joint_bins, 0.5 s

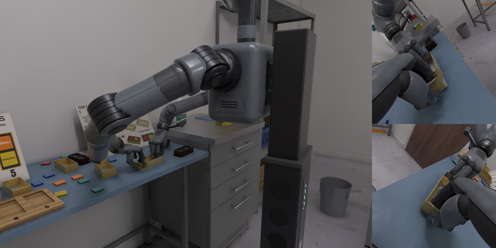R joints 50 50 -71 102 94 -47 -48, 487 -41 818, -1 3 -100, -10 99 3, 0, tips 17 40 122, 24 56 123, 6 54 124, -14 43 57. L joints 42 58 -74 81 -43 47 78, 487 109 819, 1 -25 -97, 7 97 -25, 8, tips 17 -37 122, 25 -62 124, 6 -61 123, -13 -40 62. Torso joints 688. Base. Camera -266 852 1229, 54 -81 -21, -83 -55 -2

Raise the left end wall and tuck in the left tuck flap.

128 128 128 128 128 128 128 0 127 128 128 128 128 128 128 129 128 128 128 128 163 133 97 143 86 107 195 9 128 124 127 128 131 127 128 130 128 128 127 125 128 128 128 128
